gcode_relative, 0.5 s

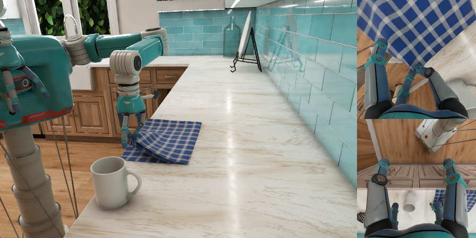R 419 1 233, 0 0 -100, 0 100 0, 126, tips 0 -73 123, 72 0 123, 0 72 123, -72 0 123. L 466 279 78, -1 0 -100, 71 71 0, 0, tips 0 4 125, 76 0 122, 0 -9 127, -75 0 121. Camera 1141 -23 401, -77 53 -36, 58 81 -3

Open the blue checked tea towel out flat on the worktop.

T2 G91 G1 X-0.8 Y22.5 Z46.3
